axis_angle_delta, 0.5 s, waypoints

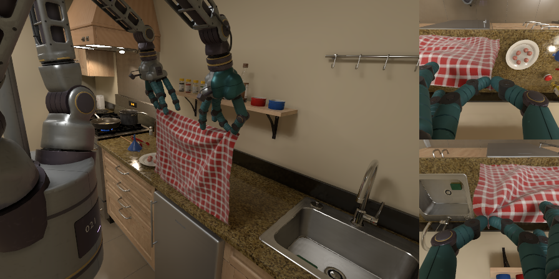R 634 205 459, 26 26 -93, -71 71 0, 0, tips 0 -17 232, 37 124 232, 0 11 234, -37 125 232. L 268 575 467, 16 16 -98, -71 71 0, 0, tips 0 18 231, 37 -125 232, 0 -8 234, -37 -124 232. Camera 541 -620 669, 2 95 -31, 100 0 7

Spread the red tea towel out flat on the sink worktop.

right position: -4.1 -4.5 6.4; rotation: 0.83 -0.56 0.01 2.6; thumb: 0.0 1.1 -0.5; index: 0.0 0.0 0.0; middle: 0.0 -1.7 -0.7; ring: 0.0 0.0 0.0
left position: -4.5 -4.1 6.4; rotation: 0.45 -0.64 0.62 0.6; thumb: 0.0 -0.8 -0.3; index: 0.0 -0.1 -0.1; middle: 0.0 1.5 -0.7; ring: 0.0 -0.1 -0.1
